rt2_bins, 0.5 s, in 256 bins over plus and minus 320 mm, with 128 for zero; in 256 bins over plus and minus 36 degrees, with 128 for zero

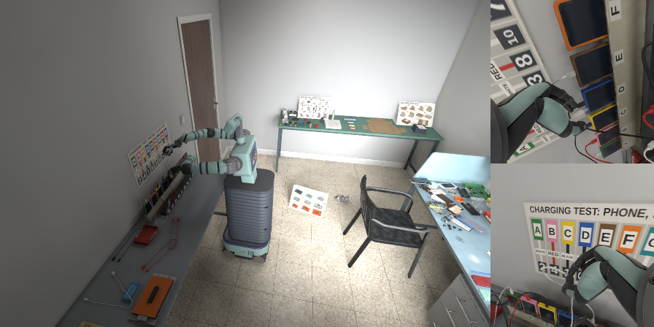R 590 217 1173, 13 71 -69, 99 -4 14, 0, tips 15 32 90, 17 44 92, 5 37 55. L 592 201 971, 17 86 -48, -98 18 -3, 28, tips 12 -19 104, 17 -60 105, 4 -60 106. Base. Camera -368 1616 2147, 19 -81 -55, -97 -22 -1

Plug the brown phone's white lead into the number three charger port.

0 128 128 128 128 128 128 253 128 128 128 128 128 128 128 128 128 127 128 128 128 128 128 204 128 126 128 128 130 128 128 130 128 128 128 128
